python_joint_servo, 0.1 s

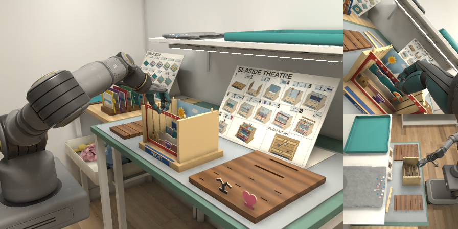R joints 87 65 112 130 -95 56 57, 474 10 172, 20 4 -98, 98 6 21, 0, tips 13 37 103, 17 48 105, 3 48 104. Torso joints 474. Base. Camera -33 -779 445, 55 78 -29, 81 -58 -2
arm.servo_j([1.514, 1.131, 1.959, 2.267, -1.659, 0.979, 0.998])
arm.gripper.move(0.000)
arm.move_thumb(0.013, 0.037, 0.103)
arm.move_index(0.017, 0.048, 0.105)
arm.move_middle(0.003, 0.048, 0.104)
torso.move(0.474)
base.move(0.000, 0.000, 0.000)

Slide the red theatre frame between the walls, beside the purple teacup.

arm.servo_j([1.515, 1.133, 1.938, 2.281, -1.683, 0.964, 1.015])
arm.move_thumb(0.013, 0.047, 0.099)
arm.move_index(0.017, 0.041, 0.103)
arm.move_middle(0.003, 0.044, 0.103)
